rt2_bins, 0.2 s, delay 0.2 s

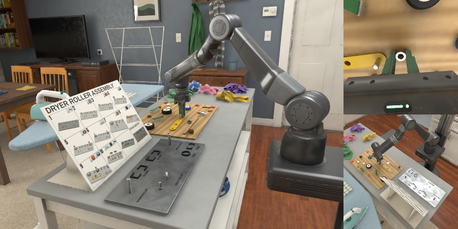R 621 -279 26, -1 0 -100, 0 -100 0, 21. Base. Camera 178 957 484, 36 -87 -33, -93 -37 -4

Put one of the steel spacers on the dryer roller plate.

0 128 129 151 128 128 128 255 128 128 128
